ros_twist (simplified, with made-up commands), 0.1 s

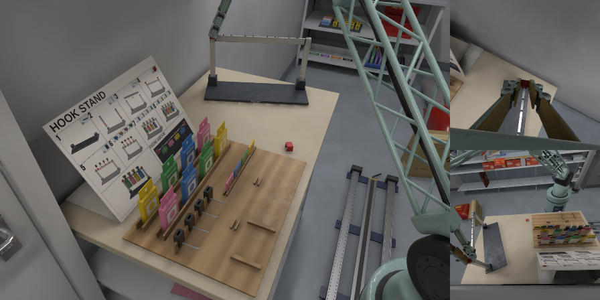R 836 -672 1098, 36 13 -93, 34 -94 0, 24. Base. Camera 293 427 1529, 31 -70 -64, -91 -42 1

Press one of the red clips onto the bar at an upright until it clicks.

twist: {linear: {x: 0.000, y: 0.000, z: 0.000}, angular: {x: 0.00, y: -0.02, z: 0.00}}
gripper: {position: 0.039}
cmd_vel: {linear: {x: 0.000, y: 0.000}, angular: {z: 0.00}}
